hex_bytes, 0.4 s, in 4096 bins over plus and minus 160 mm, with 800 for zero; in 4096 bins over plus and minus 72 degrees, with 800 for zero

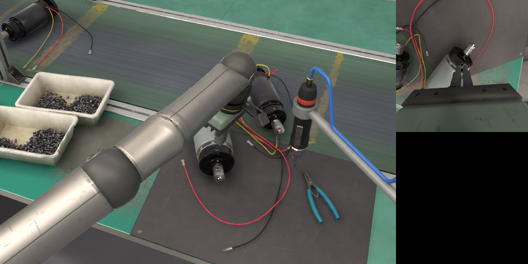R 38 835 832, -14 98 11, -63 0 -78, 4. Base. Camera 975, -1 70 71, 100 2 0

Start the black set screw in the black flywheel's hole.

7F27FC83D800800800FFD800800800
